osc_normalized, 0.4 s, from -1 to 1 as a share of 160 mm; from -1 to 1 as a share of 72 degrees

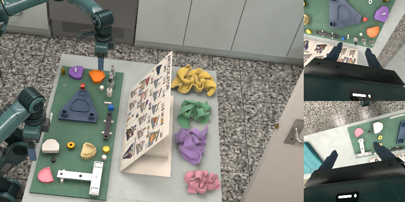R 373 -321 263, 0 0 -100, 0 100 0, 110. L 527 129 224, 0 0 -100, 0 100 0, 71. Base. Camera 672 -1226 1543, 4 66 -75, 99 6 10

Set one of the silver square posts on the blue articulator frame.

[0.000, 0.000, 0.000, 0.000, 0.000, 0.000, -1.00, 0.151, 0.324, -0.297, 0.000, 0.000, 0.000, 0.39, 0.000, 0.000, 0.000]
